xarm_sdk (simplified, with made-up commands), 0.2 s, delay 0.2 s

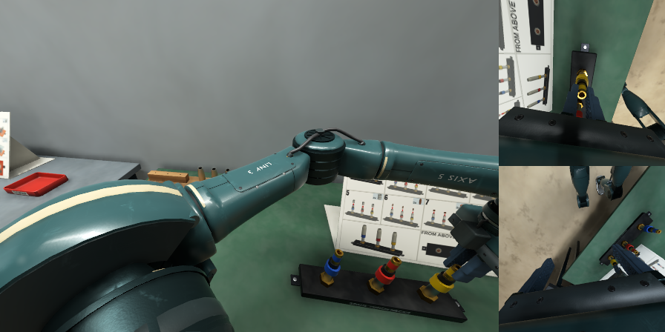R 300 -185 341, 0 0 -100, 0 100 0, 110. L 511 -58 138, 1 0 -100, -82 -57 -1, 15. Base. Head 50 32. Camera 87 69 486, 55 65 -53, 77 -64 0
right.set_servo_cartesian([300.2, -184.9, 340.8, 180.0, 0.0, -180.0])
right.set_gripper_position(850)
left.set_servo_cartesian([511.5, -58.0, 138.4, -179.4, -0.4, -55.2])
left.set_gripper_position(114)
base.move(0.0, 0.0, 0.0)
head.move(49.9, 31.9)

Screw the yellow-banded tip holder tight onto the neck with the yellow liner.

right.set_servo_cartesian([300.0, -185.0, 340.9, 180.0, 0.0, -180.0])
left.set_servo_cartesian([511.6, -58.1, 139.5, -179.5, 0.6, -105.8])
left.set_gripper_position(53)
base.move(0.1, -0.1, 0.0)
